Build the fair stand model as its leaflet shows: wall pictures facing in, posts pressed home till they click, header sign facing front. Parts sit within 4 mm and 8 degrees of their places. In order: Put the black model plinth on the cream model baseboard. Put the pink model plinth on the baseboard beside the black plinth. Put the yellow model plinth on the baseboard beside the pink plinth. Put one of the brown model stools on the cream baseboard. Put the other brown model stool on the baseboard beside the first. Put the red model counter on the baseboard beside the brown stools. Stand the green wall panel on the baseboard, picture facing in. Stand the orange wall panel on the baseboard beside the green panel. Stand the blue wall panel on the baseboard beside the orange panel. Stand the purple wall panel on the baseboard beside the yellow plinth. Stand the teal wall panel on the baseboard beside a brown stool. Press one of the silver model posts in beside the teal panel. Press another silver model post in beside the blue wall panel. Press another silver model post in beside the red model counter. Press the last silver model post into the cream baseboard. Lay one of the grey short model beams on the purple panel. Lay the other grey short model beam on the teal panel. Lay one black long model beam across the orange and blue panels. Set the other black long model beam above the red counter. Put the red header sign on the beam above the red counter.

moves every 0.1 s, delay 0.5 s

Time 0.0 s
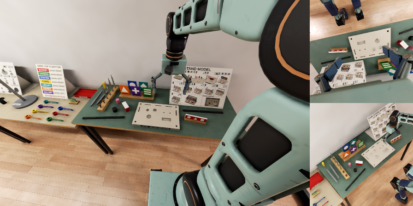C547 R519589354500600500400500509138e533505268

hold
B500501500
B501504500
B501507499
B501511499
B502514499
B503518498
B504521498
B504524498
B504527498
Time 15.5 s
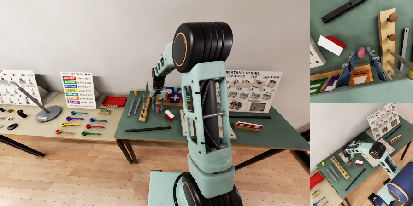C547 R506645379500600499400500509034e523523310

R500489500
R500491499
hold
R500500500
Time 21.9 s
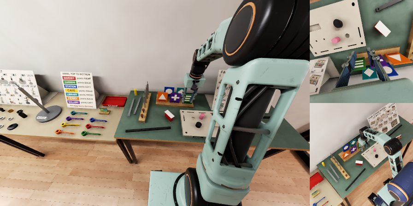C547 R552620376501600506400501504040e539512294

R449482523505496501500
R448485524505496501500
R447490526505496501500
R445495528505496501500
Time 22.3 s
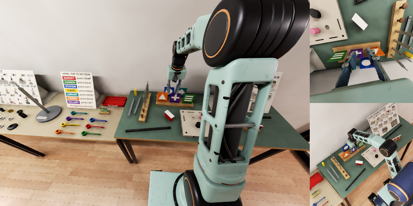C547 R528613389501599511400501499040e533514298

R446502529504497501500
R447507530504497501500
R449516530504497501500
R453524530504497501500
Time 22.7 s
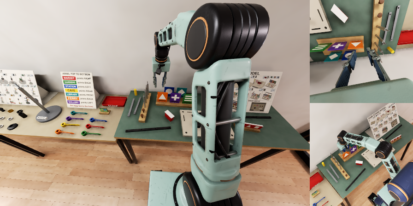C547 R506605399499598518400500493040e526517302

R460534529504497501500
R466541526504497501500
R476541519
R484537513
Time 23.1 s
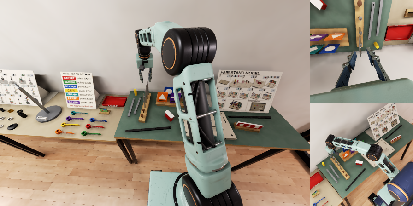C547 R483605412497597523401500488040e516527314

R493529508
R498520504
R500510501
hold
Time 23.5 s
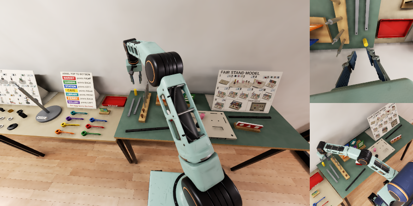C547 R465618424496596527401501484040e505543325

hold
hold
R499510501
R498519501
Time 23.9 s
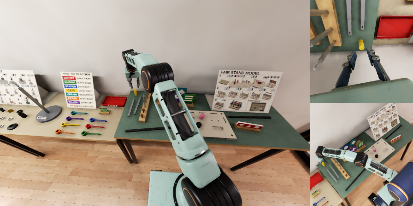C547 R460631428495596528401500483040e502552330

R499522501
R499516501
R500510500
hold
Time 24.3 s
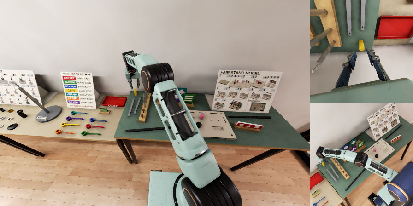C547 R460632428495596528401500483040e502552330

R500500500
hold
R500500500500500500470
hold
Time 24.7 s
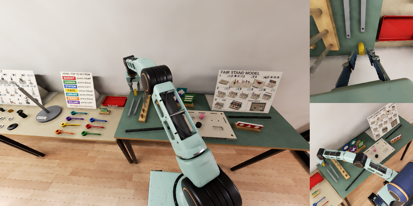C547 R460640428495596528401500483040e501555331

hold
hold
hold
hold
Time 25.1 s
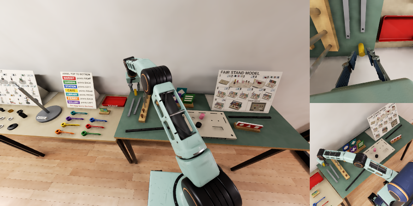C547 R460641428495596528401500483040e501555331

R499496500
R499490500
R499489500
hold
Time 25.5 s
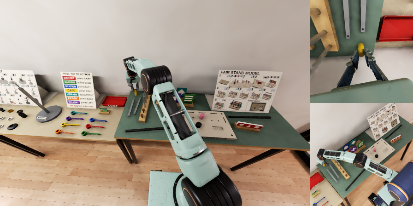C547 R460641428495596528401500483021e501555331

R500499500
hold
hold
R501491500
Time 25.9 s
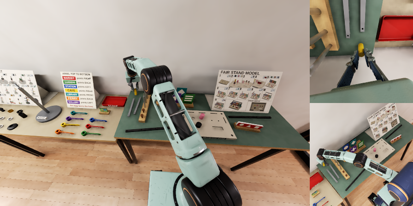C547 R460639428495596528401500483020e501555331

R503481498
R505468493
R507459489
R512453481
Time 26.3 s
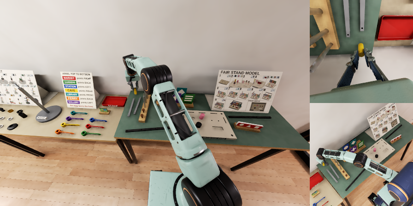C547 R460637428495596528401500483020e501554331

R518449475500501500500
R526449470500502500500
R532454468499503500500
R538463467499504499500
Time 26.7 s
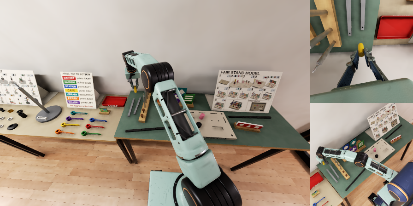C547 R461630427495596529401500483020e503550328

R543470467499504499500
R548478467498504500500
R552487466498504500500
R556497468499504499500
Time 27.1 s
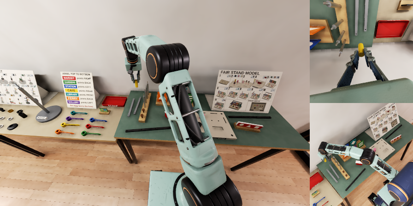C547 R468609417495595530401500484020e509532317

R558504469499504499500
R560509470499504499500
R559513471499504500500
R556517473499504500500
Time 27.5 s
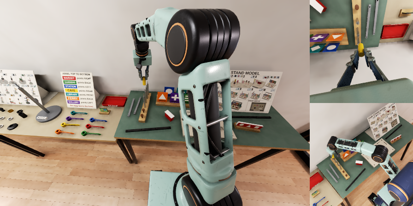C547 R486595402497595530401500490020e520516300

R556521474499504499500
R556525473499504499500
R555527472499504499500
R554529472500504500500
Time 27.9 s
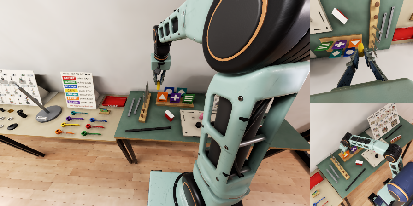C547 R511596388499595530400500495020e529508283

R553530474500504500500
R551531475499503499500
R545532476499503499500
R535534480
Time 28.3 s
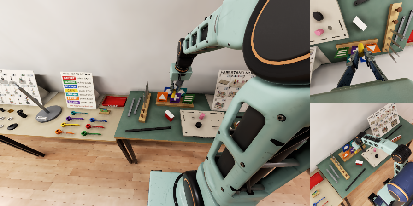C547 R535605376500596529400500501020e534505274

R525534485500502499500
R514529491
R505520496
R500510499
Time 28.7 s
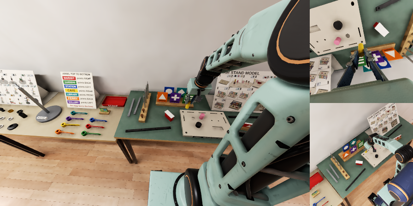C547 R558618364502596529400500506020e537505271

hold
R499500500
R500500500
hold
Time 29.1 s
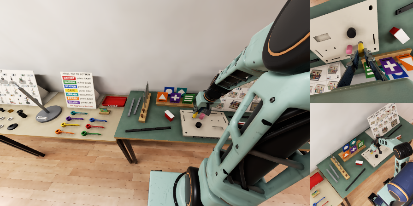C547 R569632357503596529400500509020e540506277

R499501502
R499502503
R499503503
R500503501
R500505500
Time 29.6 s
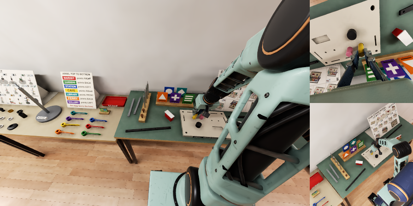C547 R569634357503596529400501509020e541507279

R499506500
R499504500
hold
R500500500
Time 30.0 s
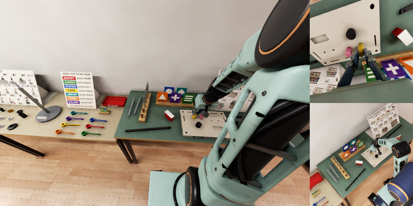C547 R569635358503596529400501509020e541507280

hold
hold
R500501500
hold
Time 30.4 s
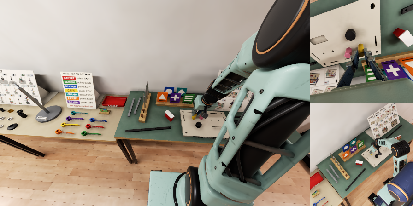C547 R569637358503596529400501509020e541508281

R500501500
R500500500500500500516
hold
hold
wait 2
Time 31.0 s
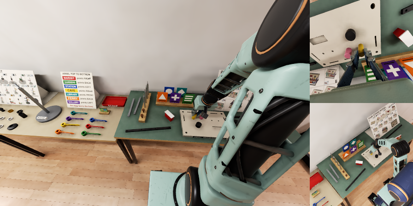C547 R569638358503596529400501509020e542508282

hold
R501492501
R500483501
R495476500500500500503
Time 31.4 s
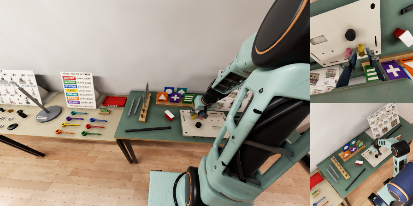C547 R569638358503596529400501509037e542508282

R487473500499500501500
R474476502498500501495
R460482506496500500500
R447488509495500500500
R440492511495500500500
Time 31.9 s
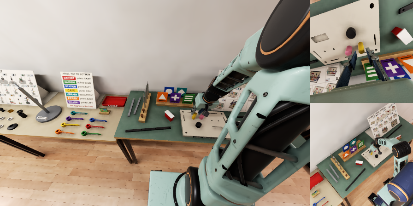C547 R568631358503596529400501509039e540506277

R437497511494500501500
R436499511493500501500
R436502510493500501500
R436505510493500501500
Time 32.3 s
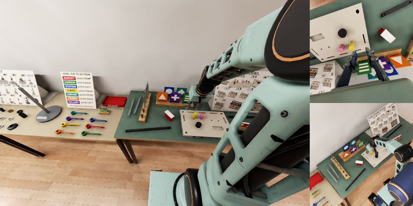C547 R555623360503597525400501509034e537505272

R438507510494500502500e478511529
R439507510494500502500
R438508510494500501500
R440512510495500501500
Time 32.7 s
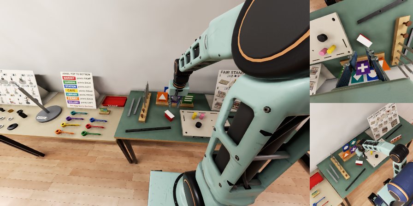C547 R528622365503599516400501509034e533506278

R451516508496500501500
R463518505497500501500
R479517503
R490514502
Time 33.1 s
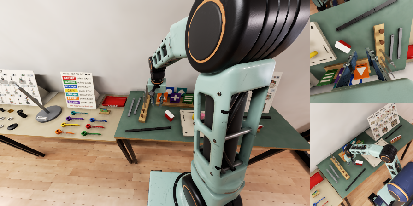C547 R501624370502600506400501509034e524511290

R497508501500500501500
hold
R500500501
hold
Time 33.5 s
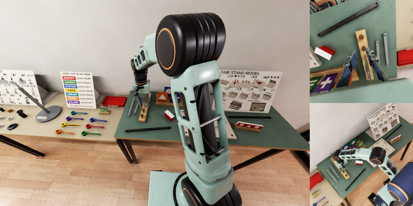C547 R482631373502600499400502509034e514519302

R500502500
R501508499
R501514499
R501516499
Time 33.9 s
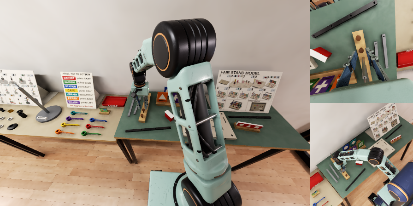C547 R480635374501600499400501509034e512521305

R501513500
R501507500
hold
R500500500
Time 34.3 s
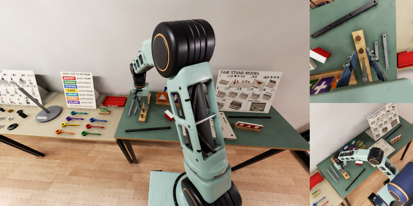C547 R480638373501600499400501509034e512522306

R500500500500500501474
hold
hold
hold
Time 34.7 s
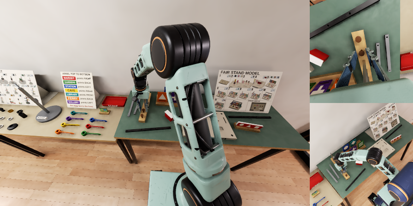C547 R480641373501600499400501509034e511523307

hold
hold
R500499500
R499494500
R499488500
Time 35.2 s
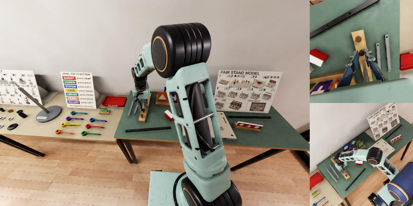C547 R481641373500600499400500509019e512523307

R499484500
R500485500
R501490501
hold
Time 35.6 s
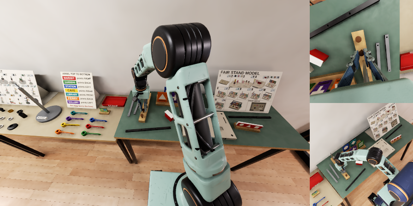C547 R481641373500600499400500509018e512523307

R500500500
hold
R500500499
R505494499
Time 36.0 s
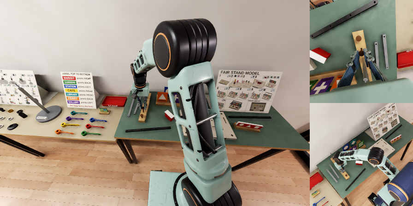C547 R480635373500600500400500509018e513521305

R511487499
R523483498
R534483497
R546485496
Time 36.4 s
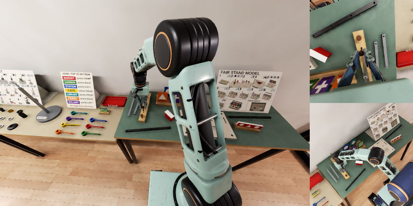C547 R480634373500600499400500509018e513521304

R554487496500500499500
R558488496
R560489495
R561491493
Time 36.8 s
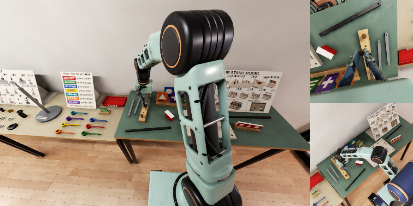C547 R487629373500600500400500509018e516518301

R563494492
R563496491
R562498491
R561498491499500499500
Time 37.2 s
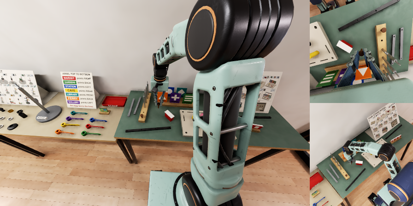C547 R514623370500600500400500509018e527512293

R559499492
R559500491
R562502489
R562504489
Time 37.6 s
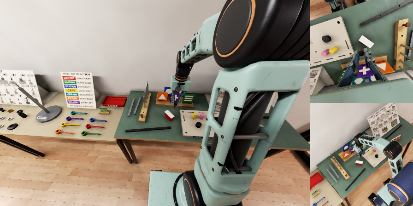C547 R538621366500600500400500509018e533510289

R561505489
R558506489
R557508489
R554512491
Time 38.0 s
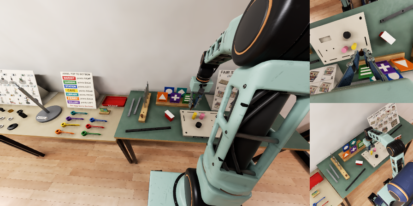C547 R564620362500600499400500509018e539510288

R548517494
R537523496
R525527497
R512525498
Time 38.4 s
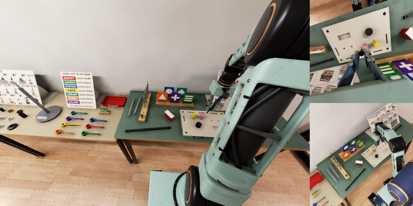C547 R590623356500600499400500509018e547511291

R503518499
R500510499
hold
hold
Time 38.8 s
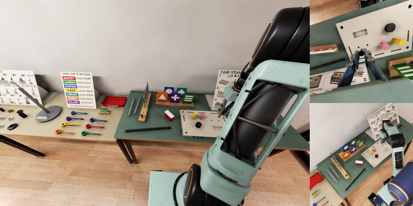C547 R609631353500600499400500509018e557517297

hold
R500500501
R501500502
R501502502
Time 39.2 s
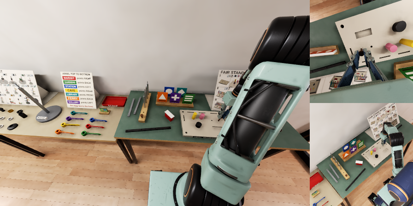C547 R611638353501600499400501509018e560519300

R501504501
R500505500
R499505500
R499505500
hold
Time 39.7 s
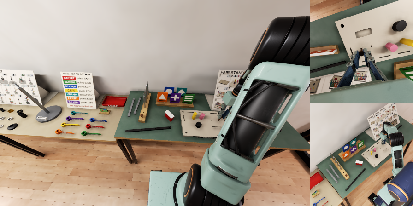C547 R611638353501600499400501509018e560520301

hold
R499501499
R499497499
R499496498502500499500
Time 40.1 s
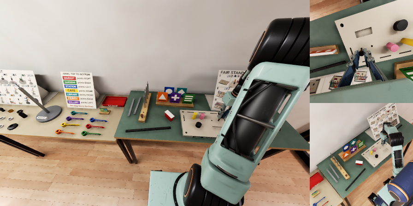C547 R611639354501600499400501509018e560520302

R500497498503500498500
R500500499
R500503500
R500505500
R500506499
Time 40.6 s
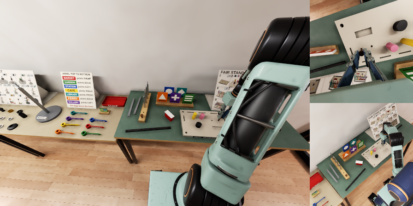C547 R611639353501600499400501509018e560520301

hold
hold
R500500499
R500497499
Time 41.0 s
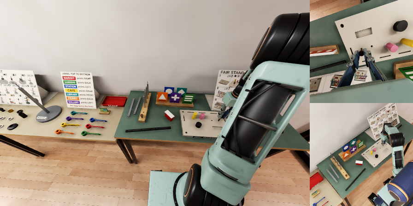C547 R611638353502600502400502509018e559518299

R500496500
hold
R501501500
R501503500
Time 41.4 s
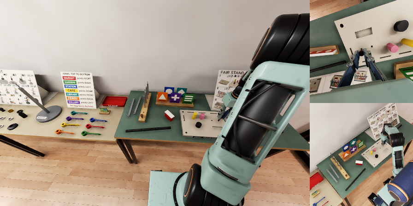C547 R611639353503600502400502509018e560518299

R500504500
R499505500
hold
R500502501
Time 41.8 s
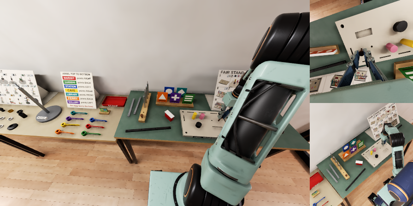C547 R611638353502600502400502509018e559518299

hold
R500500500
R500500500
R501505500
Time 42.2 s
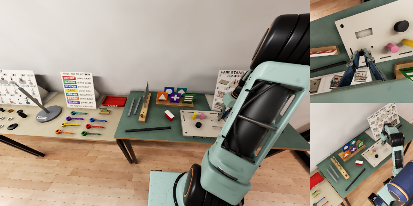C547 R611639353502600502400502509018e560519300

R501509500
R500507500
R500502500501500500517
hold
R500501500500500500500
